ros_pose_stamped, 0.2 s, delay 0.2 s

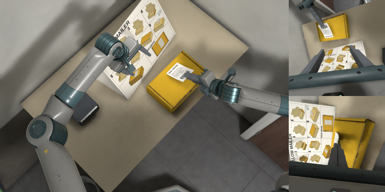R 678 -228 962, 66 40 -64, -55 -33 -77, 0. L 722 -21 1129, 7 -39 -92, -47 80 -37, 90. Base. Camera 189 87 2368, 30 -7 -95, -26 -96 -1
right_pose: {position: {x: 0.6778, y: -0.2276, z: 0.9620}, orientation: {x: -0.789, y: 0.445, z: -0.208, w: 0.368}}
right_gripper: {position: 0.0001}
left_pose: {position: {x: 0.7216, y: -0.0211, z: 1.1290}, orientation: {x: 0.245, y: -0.948, z: 0.201, w: 0.017}}
left_gripper: {position: 0.0898}
base: {forward: 0.0000, left: 0.0000, turn_left: 0.000}

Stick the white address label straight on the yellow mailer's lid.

right_pose: {position: {x: 0.6691, y: -0.2332, z: 0.9280}, orientation: {x: -0.790, y: 0.445, z: -0.208, w: 0.368}}
right_gripper: {position: 0.0000}
left_pose: {position: {x: 0.7217, y: -0.0211, z: 1.1289}, orientation: {x: 0.245, y: -0.948, z: 0.201, w: 0.017}}
